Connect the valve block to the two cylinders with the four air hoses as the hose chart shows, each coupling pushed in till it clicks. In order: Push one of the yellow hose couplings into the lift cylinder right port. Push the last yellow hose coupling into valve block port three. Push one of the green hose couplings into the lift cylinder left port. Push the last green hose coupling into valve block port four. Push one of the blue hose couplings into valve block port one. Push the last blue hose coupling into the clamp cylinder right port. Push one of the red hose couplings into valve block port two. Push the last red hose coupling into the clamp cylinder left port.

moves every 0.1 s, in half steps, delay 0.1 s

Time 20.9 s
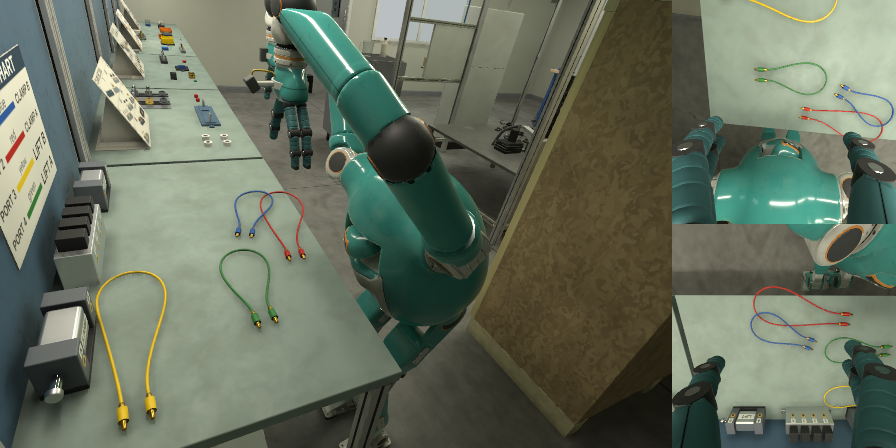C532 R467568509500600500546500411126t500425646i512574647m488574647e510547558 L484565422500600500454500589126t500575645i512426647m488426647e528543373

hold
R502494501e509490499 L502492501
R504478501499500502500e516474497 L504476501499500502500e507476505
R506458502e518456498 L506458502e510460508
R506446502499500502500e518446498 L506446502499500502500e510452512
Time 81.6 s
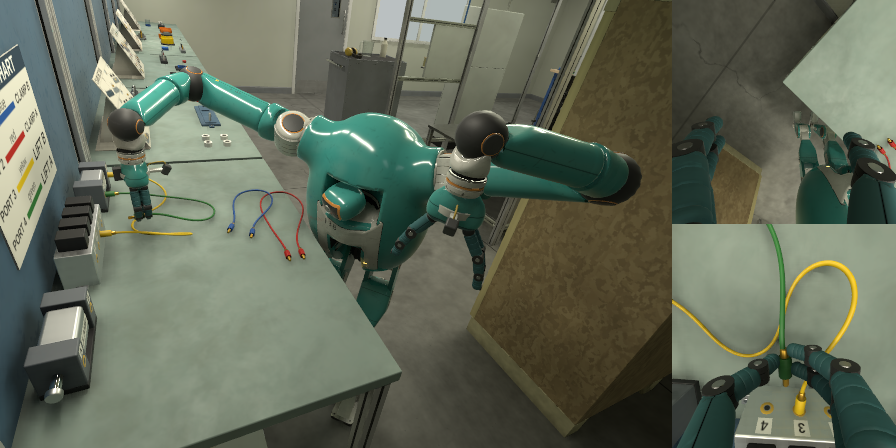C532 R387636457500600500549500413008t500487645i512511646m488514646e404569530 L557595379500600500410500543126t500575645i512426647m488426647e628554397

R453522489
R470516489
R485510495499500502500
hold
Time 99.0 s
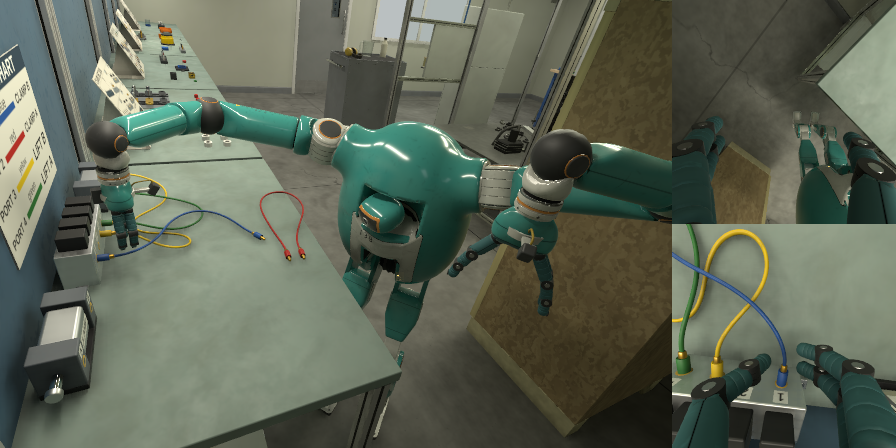C532 R397633425498600499563500422027t500477646i512522647m488521647e425578496 L581595367500600500410500544126t500575645i512426647m488426647e652553385

R564506534501432498500e505476551
R562506533501432498500
R561504533501432498500
R556506533501432498500
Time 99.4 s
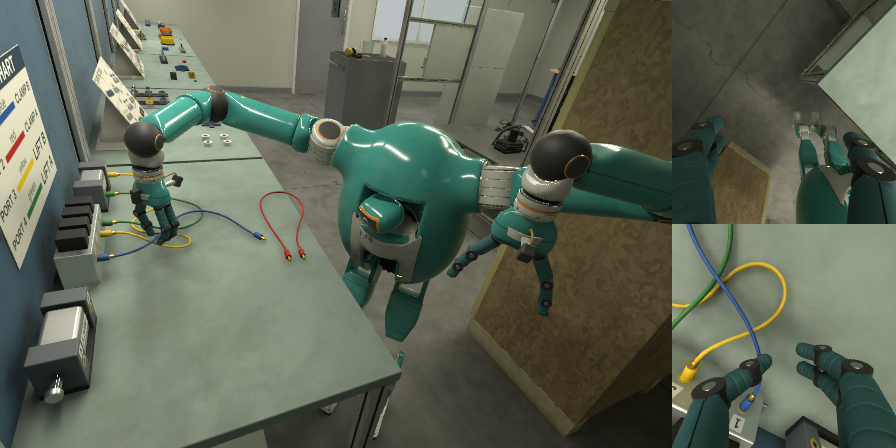C532 R411634433499600499592501462026t500478645i512521647m488521647e426574507 L581595367500600500410500544126t500575645i512426647m488426647e651554385

R555506531501432496500
R553504530501434498500
R556502529501432498500
R559504532503432499500
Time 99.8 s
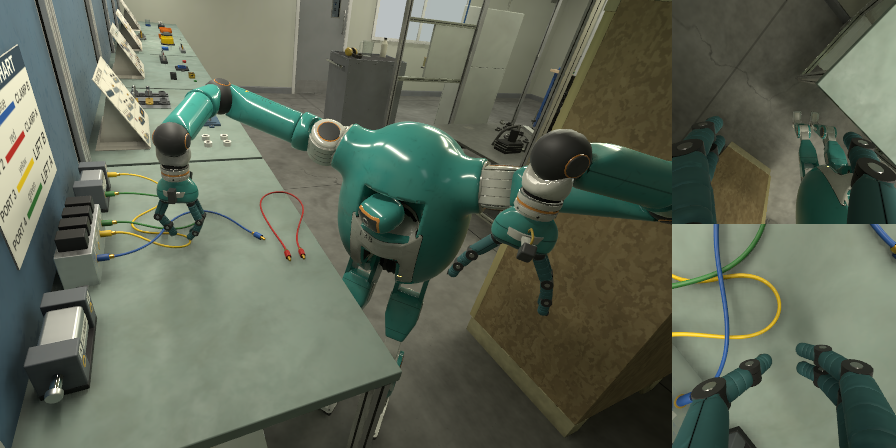C532 R421635439500600499600500505026t500478645i512521647m488521647e428570515 L581595367500600500410500544126t500575645i512426647m488426647e652554385

R559504532501432498500
R561504533500434500500
R566504535500434500500
R569504538503438499500
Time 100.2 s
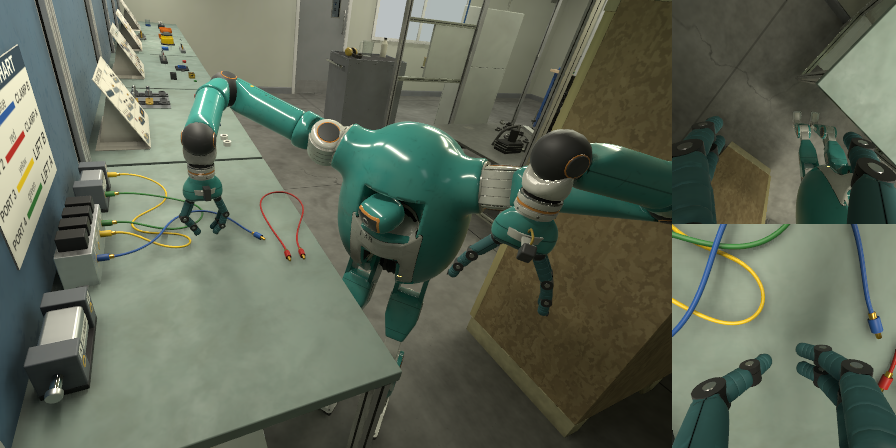C532 R436636447500600500581500558026t500478645i512521647m488521647e430566521 L581595367500600500410500544126t500575645i512426647m488426647e652554385

R567504537501444498500
R555504531501458498500
R541504521500474500500
R521502512500488500500
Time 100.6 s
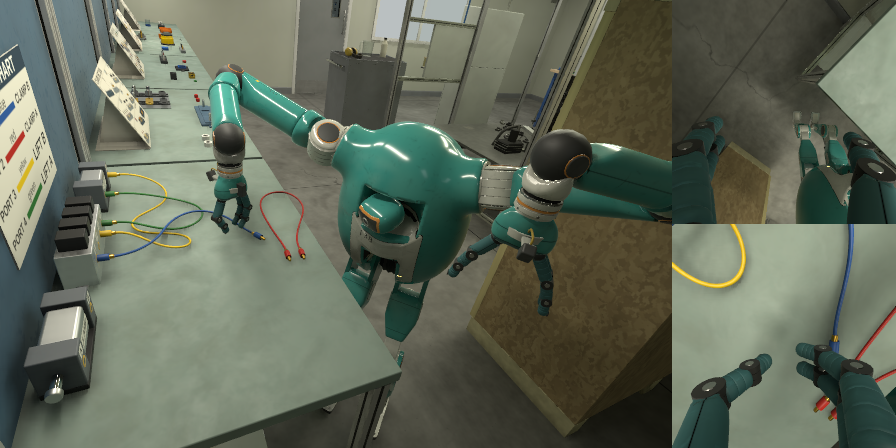C532 R449636455500600501551500586026t500478645i512521647m488521647e433563527 L581595367500600500410500544126t500575645i512426647m488426647e652554385

hold
hold
hold
B497502496
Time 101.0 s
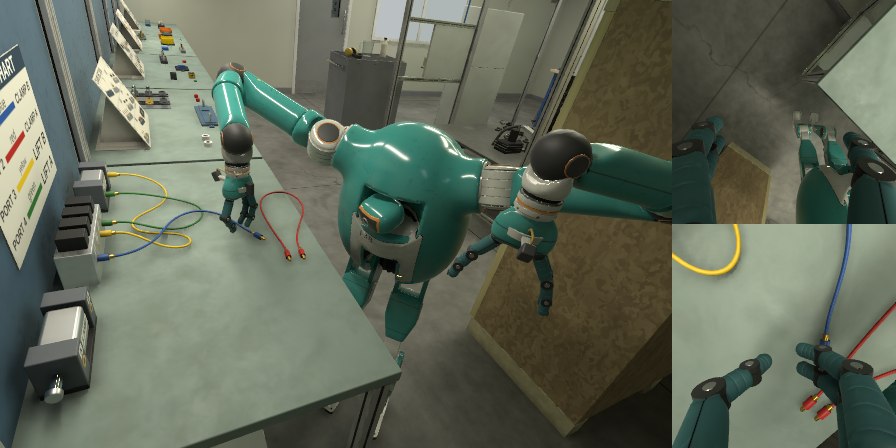C532 R452637457500600500547500589026t500478645i512521647m488521647e434562527 L581595367500600500410500544126t500575645i512426647m488426647e652554385

B489509486
B479516474
B475520469
B480516474
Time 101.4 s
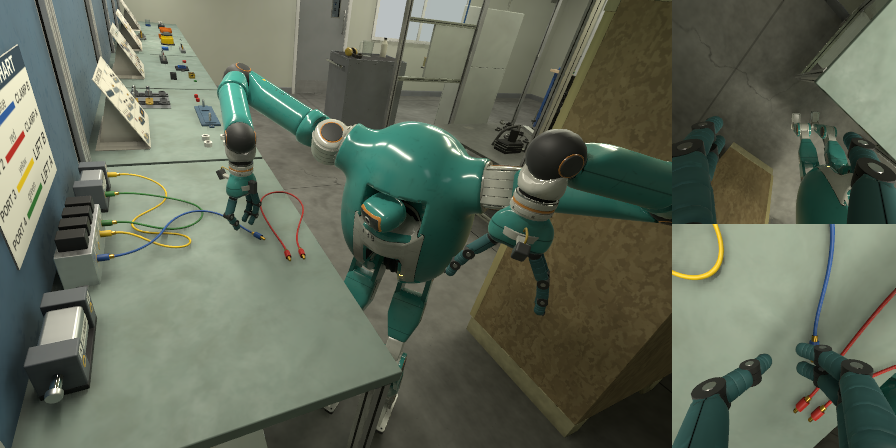C532 R455637463500600501550499586026t500478645i512521647m488521647e441562535 L580595368501600500412501548126t500575645i512426647m488426647e652554384

B490508487
hold
hold
hold
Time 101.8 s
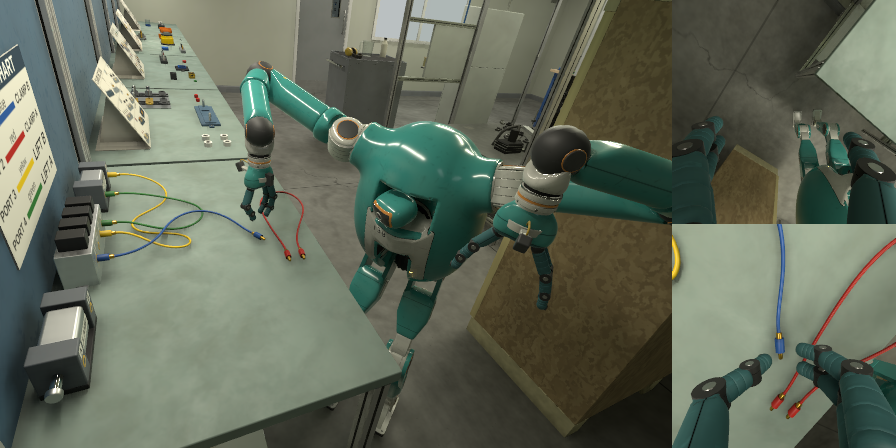C532 R462637472500600500554500584026t500478645i512521647m488521647e450562544 L582595371500600500415500552126t500575645i512426647m488426647e654554383

hold
hold
hold
hold
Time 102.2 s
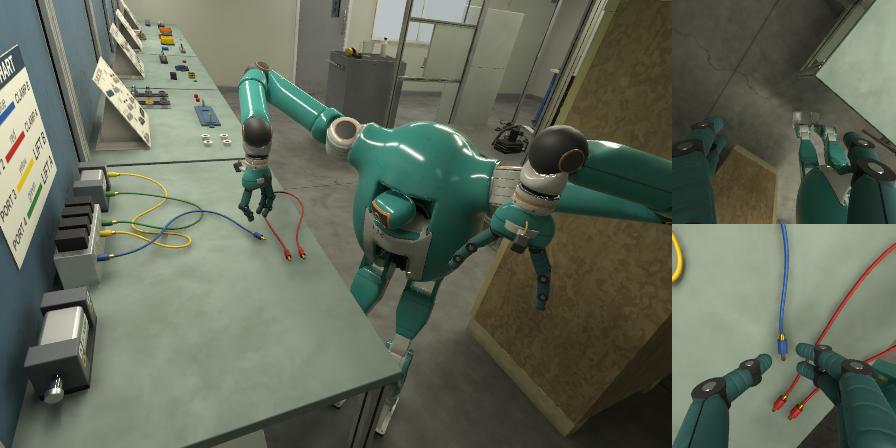C532 R461637472500600500554500584026t500478645i512521647m488521647e449562544 L582595371500600500414500552126t500575645i512426647m488426647e654554383

R500518500
R503536499
R504554499
R503562499
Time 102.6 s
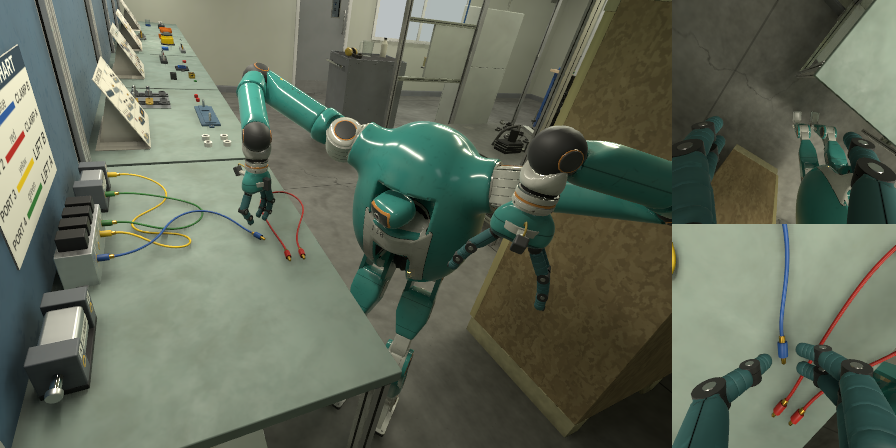C532 R461640472500600501554500584026t500478645i512521647m488521647e448563543 L582595371500600500414500552126t500575645i512426647m488426647e654554383

R500554500
R500536500
R500518500
hold
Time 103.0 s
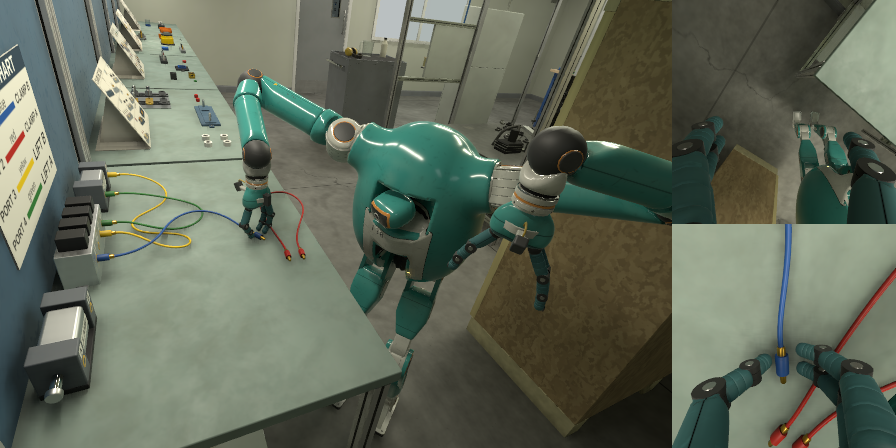C532 R461652471500600501554499584026t500478645i512521647m488521647e446567540 L582595371500600500414500552126t500575645i512426647m488426647e654554383

hold
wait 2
Rt500505500i500495500m500495500
hold
Rt500505500i500495500m500495500
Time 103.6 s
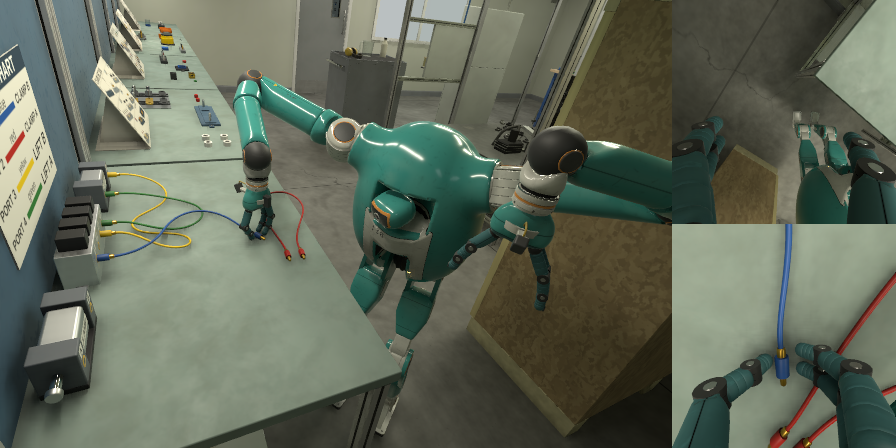C532 R461652471500600501554499584022t500480645i512519647m488520647e446567539 L582595371500600500414500552126t500575645i512426647m488426647e654554383

Rt500505500i500495500m500495500
Rt500505500i500495500m500495500
Rt500505500i500495500m500495500
Rt500499500i500495500m500499500
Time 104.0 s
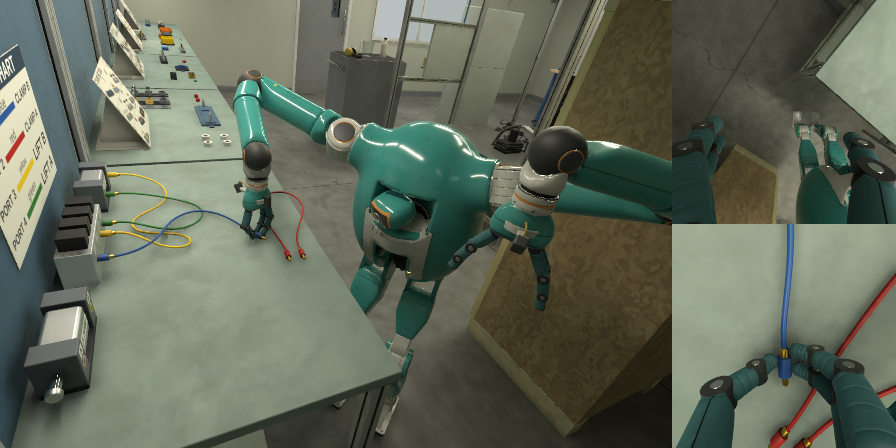C532 R461652471500600500554500584013t500485646i512514647m488515647e446567540 L582595371500600500414500552126t500575645i512426647m488426647e654554383

Rt500502499i500499499m500498499
R500502500t500510496i500493497m500492497
Rt500519491i500488494m500486494
Rt500524488i500483492m500481492
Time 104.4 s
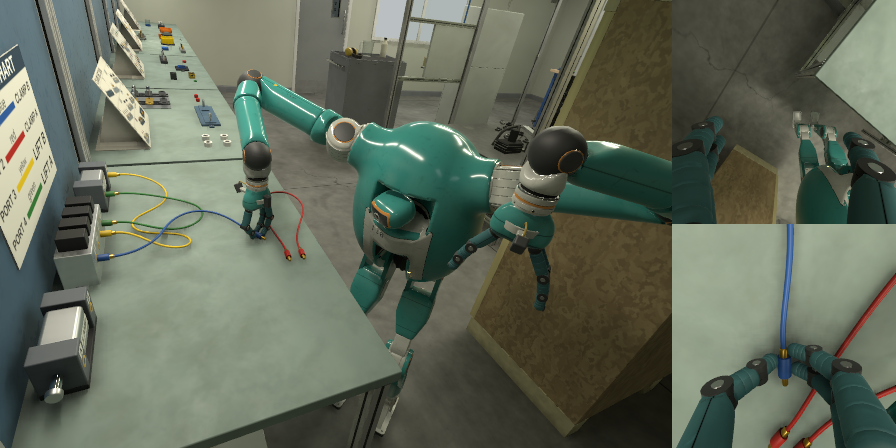C532 R461652471500600500554500584010t500486645i512512646m488514647e446567540 L582595371500600500414500552126t500575645i512426647m488426647e654554383

hold
hold
R499482497
R496462492500502500500
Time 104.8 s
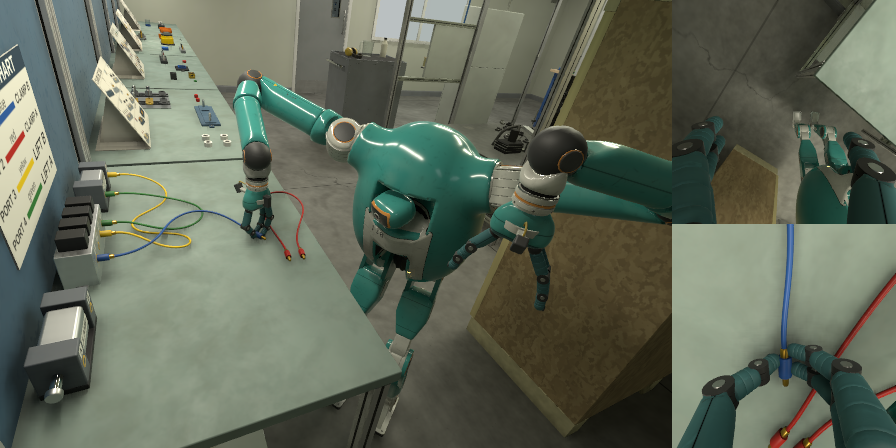C532 R461652471500600501554499584008t500488645i512511646m488514646e446567539 L582595371500600500414500552126t500575645i512426647m488426647e654554383

R493442485500518500500
R489432479500538500500
R483436470500554500500
R479452465500562500500
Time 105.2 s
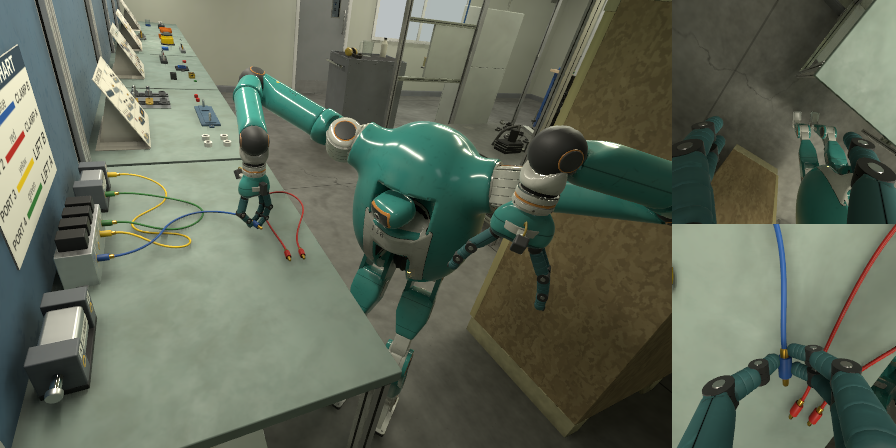C532 R460639468500600500569500572008t500488645i512511646m488514646e446565540 L582595371500600500414500552126t500575645i512426647m488426647e654554383

R476468460500564500500
R475478457500566500500
R476486455500568500500
R474492454500568500500
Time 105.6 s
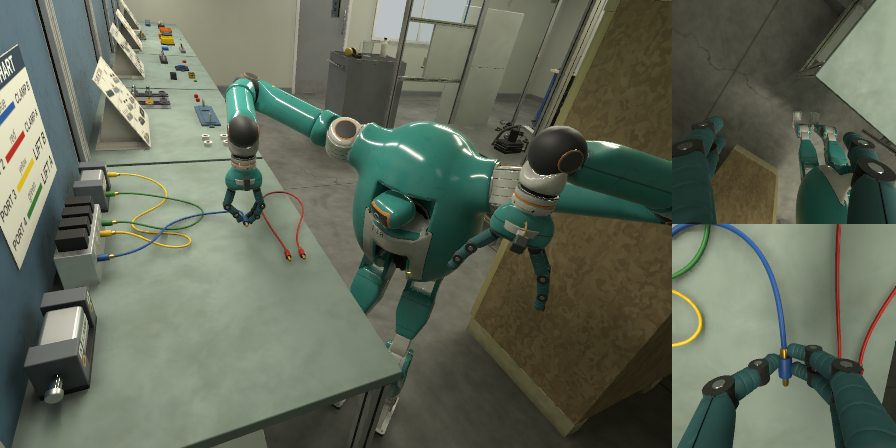C532 R455633460500600500593500538008t500488645i512511646m488514646e443569534 L582595371500600500414500552126t500575645i512426647m488426647e654554383

R473498452500566500500e483522453
R471500451500566500500e485518452
R472500449500562500500e487520448
R472500447500558500500e489520449
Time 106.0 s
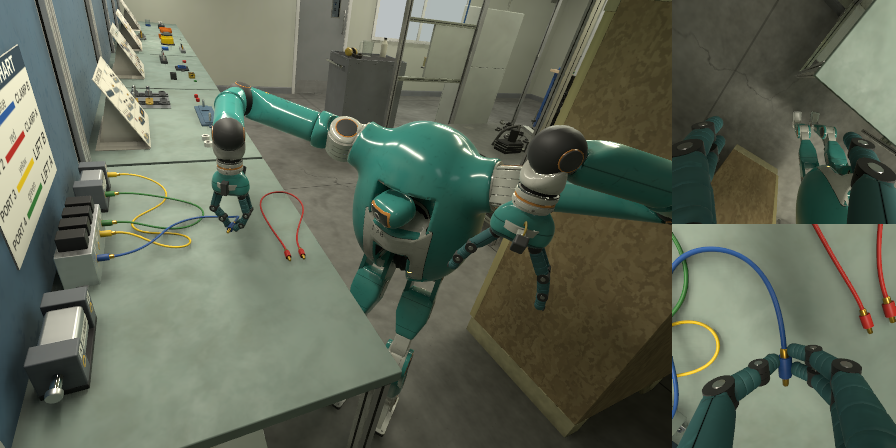C532 R450632450501600500599499488008t500488645i512511646m488514646e439574524 L582595371500600499414500552126t500575645i512426647m488426647e654553383

R476500455499544502500
R480498467499530502500
R489504483
R496500494500504500500
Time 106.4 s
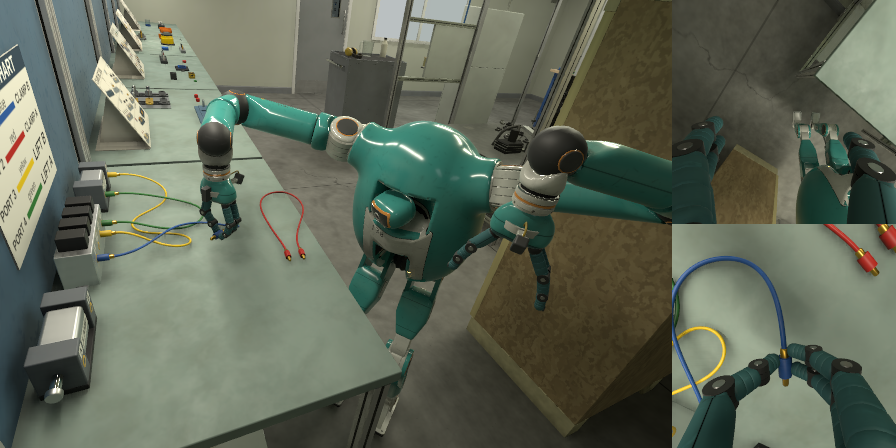C532 R444632440501600500590499456008t500488645i512511646m488514646e438577515 L582595371500600500414500552126t500575645i512426647m488426647e654553383

hold
R502500501
B501500501
B509497504
B522492509
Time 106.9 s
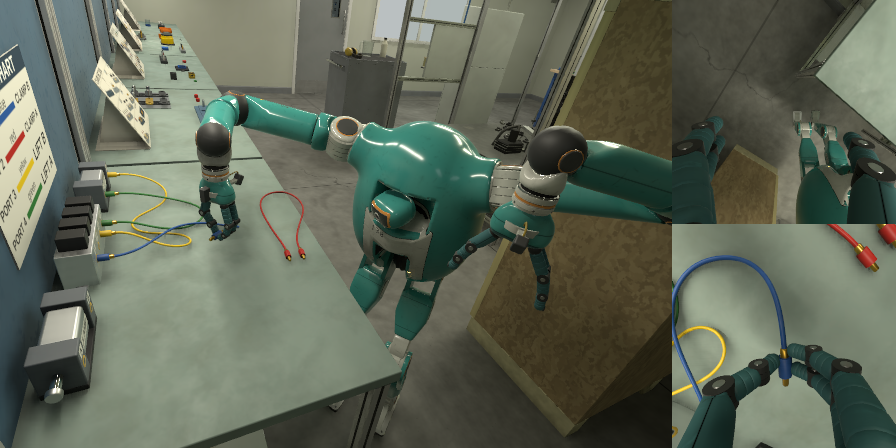C532 R444632439501600500589499455008t500488645i512511646m488514646e437578514 L582595371500600500414500552126t500575645i512426647m488426647e654553383

R495504496500500500500 B537487515
B547484520
B550484521
B546485520
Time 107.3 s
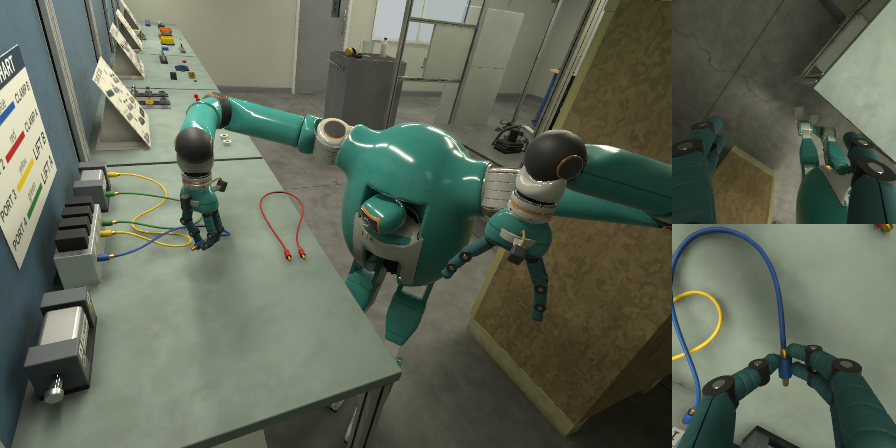C532 R437632428500600500591500458008t500488645i512511646m488514646e425578499 L577595364500600499413500549126t500575645i512426647m488426647e647553377

B537488516
B522492510
hold
R506494506
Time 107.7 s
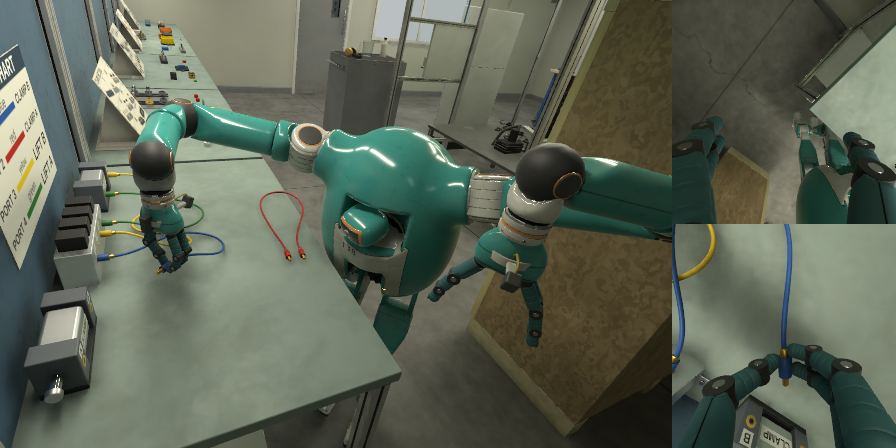C532 R425632407501600500593499463008t500488645i512511646m488514646e412578480 L568595351500600500410500544126t500575645i512426647m488426647e639553369

hold
hold
hold
hold
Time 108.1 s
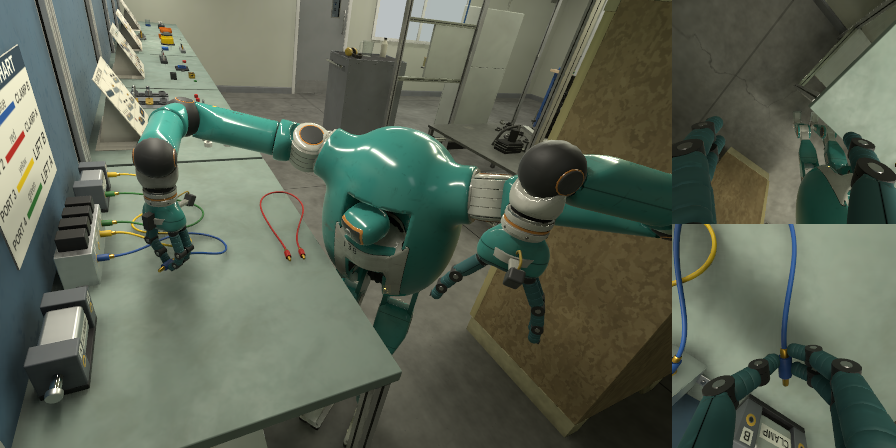C532 R426631407500600500593500463008t500488645i512511646m488514646e413577481 L569595352500600499410500544126t500575645i512426647m488426647e640553370

hold
hold
hold
hold
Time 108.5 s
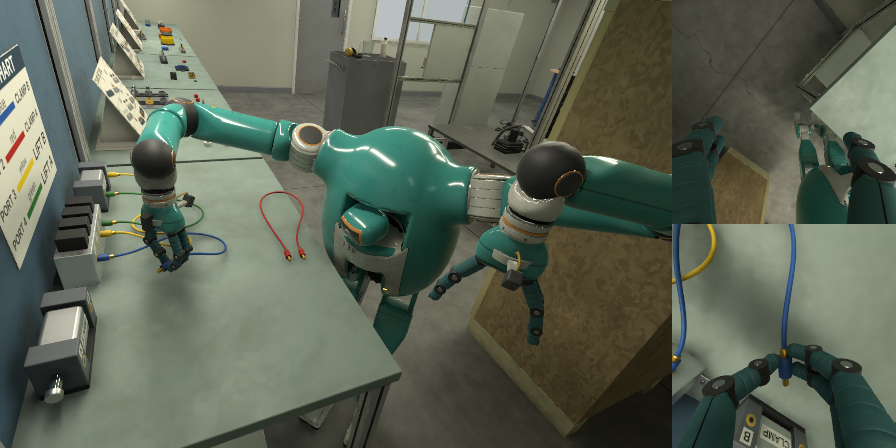C532 R426632407500600500593500463008t500488645i512511646m488514646e413578480 L569595351500600500410500544126t500575645i512426647m488426647e640553370

R493504489500508500500
R485506476500518500500
R478508462500534500500
R474510454500546500500
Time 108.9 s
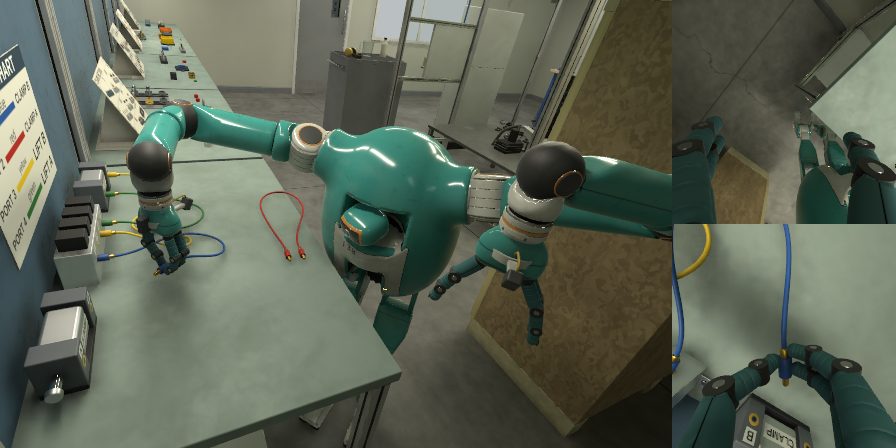C532 R424633404501600500590499457008t500488645i512511646m488514646e412579478 L569595351500600500410500544126t500575645i512426647m488426647e640553370

R472514454500554500500
R470516455500558500500
R466516458500558500500
R464518459500552500500
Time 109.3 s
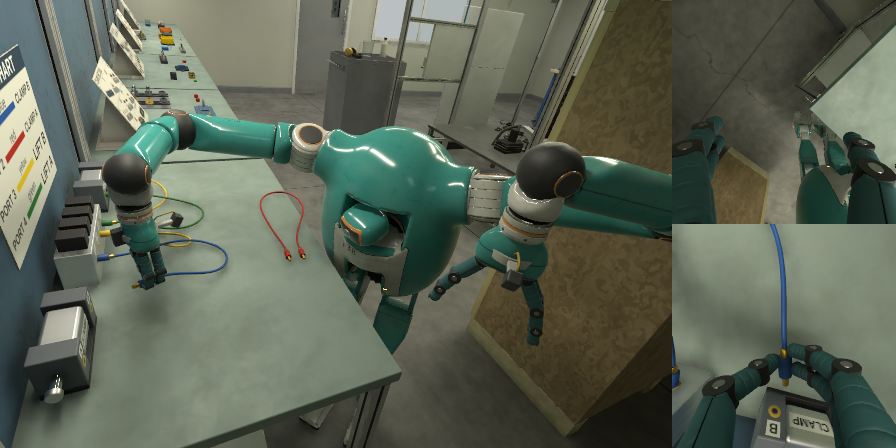C532 R418635394501600500568499426008t500488645i512511646m488514646e413582469 L569595351500600500410500544126t500575645i512426647m488426647e640553370

R462520465500538500500
R462522469500524500500
R468518478499512502500
R475514487
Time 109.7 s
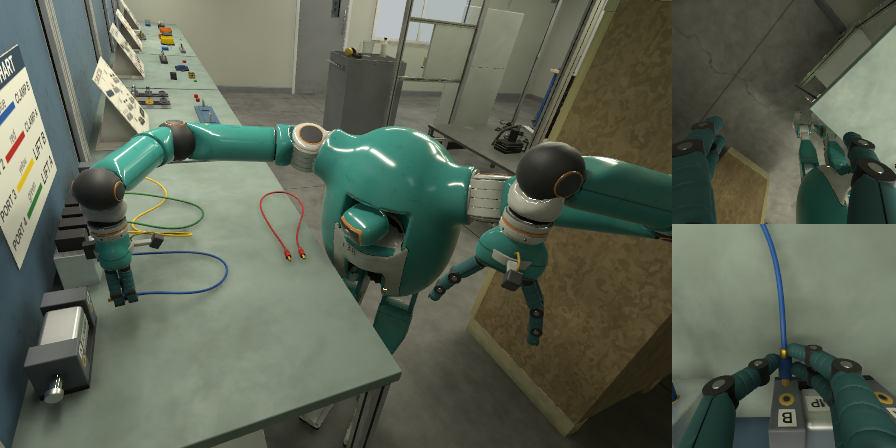C532 R410640387502600501543500410008t500488645i512511646m488514646e415586461 L569595351500600500410500544126t500575645i512426647m488426647e640553370

R487506495
hold
R500500500
hold
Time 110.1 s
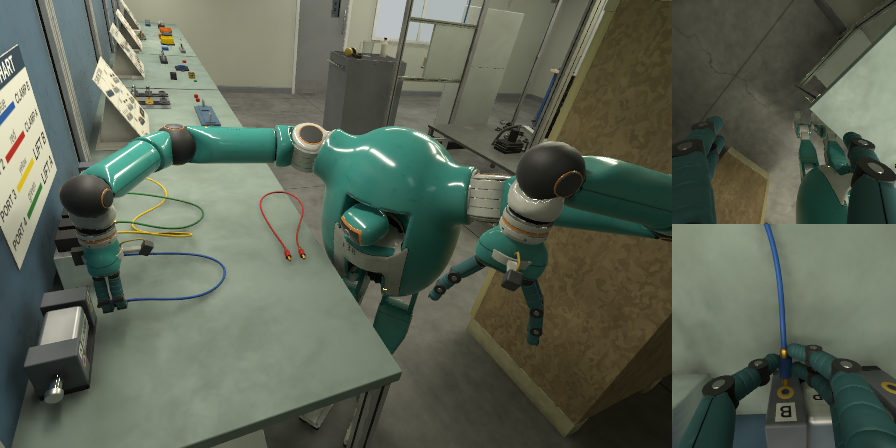C532 R407641385501600500541500409008t500488645i512511646m488514646e415587459 L569595351500600500410500544126t500575645i512426647m488426647e640553370

hold
R494500500500498500500
R490500498499498502500
R491500497
R491500497
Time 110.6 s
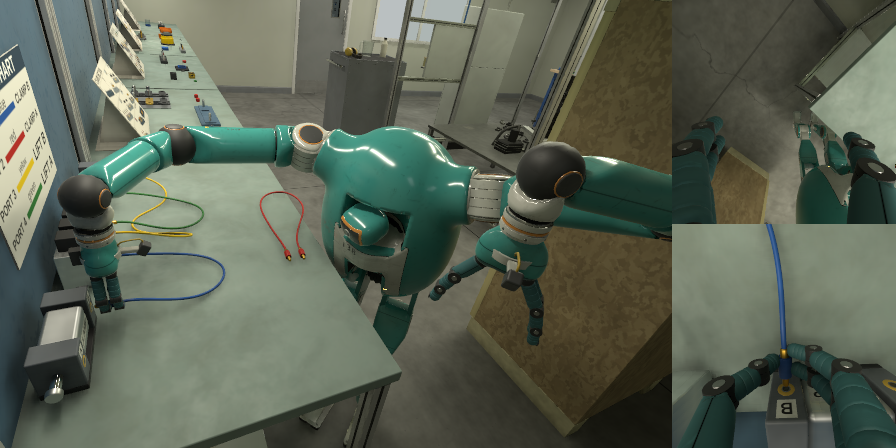C532 R406641384500600500542500409008t500488645i512511646m488514646e415587459 L569595351500600500410500544126t500575645i512426647m488426647e640553370

R491500497
R492500497
R496500499
hold
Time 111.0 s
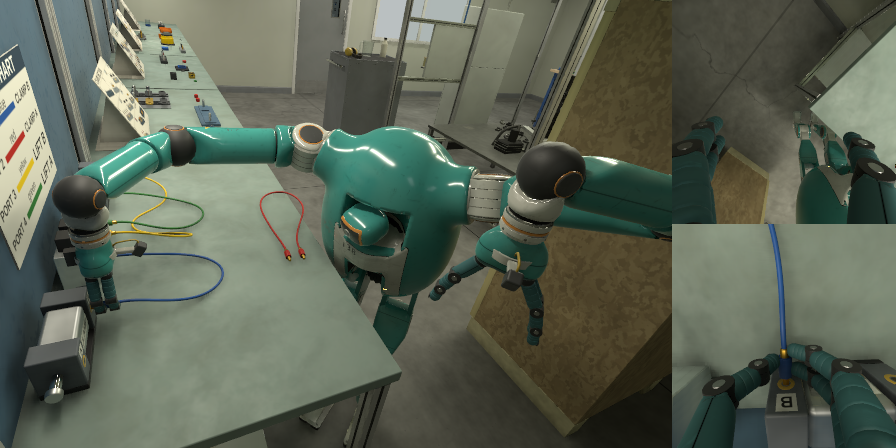C532 R404642384500600500542500409008t500488645i512511646m488514647e416587458 L569595351500600500410500544126t500575645i512426647m488426647e640553370

hold
R494500498
R489498496
R487498495
R485500495
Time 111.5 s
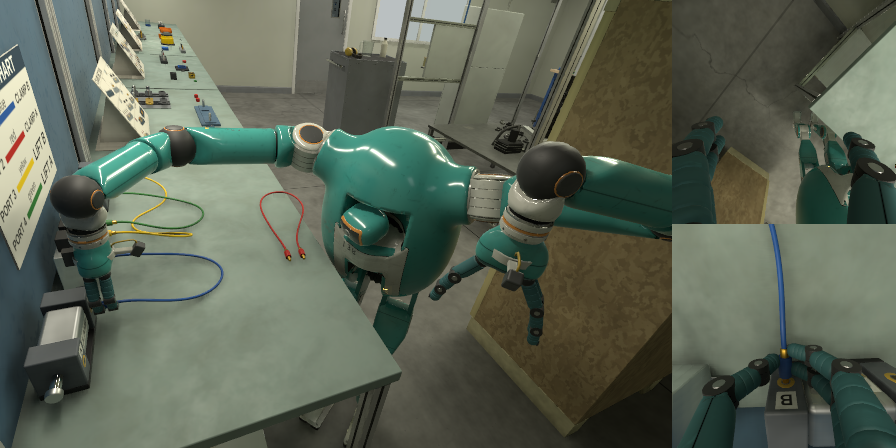C532 R403641383501600500542500409008t500488645i512511646m488514647e416587457 L569595351500600500410500544126t500575645i512426647m488426647e640553370

R483500494
R483500494
R483500494
hold
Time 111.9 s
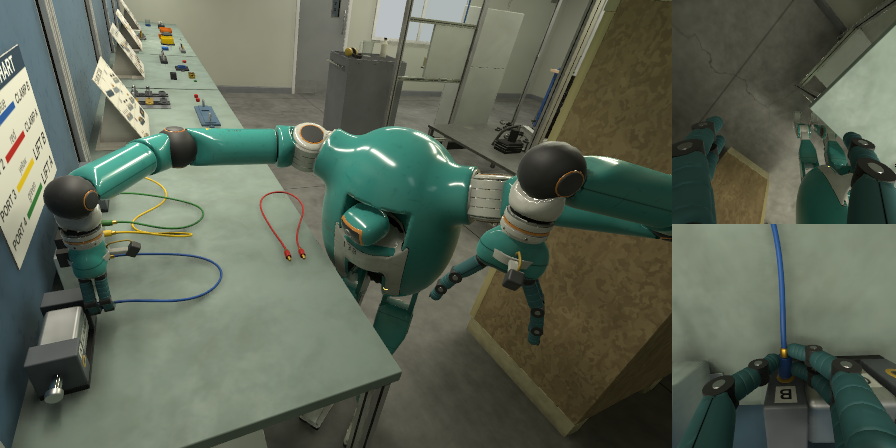C532 R402641383501600500543500410008t500488645i512511646m488514647e417587455 L569595351500600500410500544126t500575645i512426647m488426647e640553370

R491500497
hold
hold
R494500498
R498500499
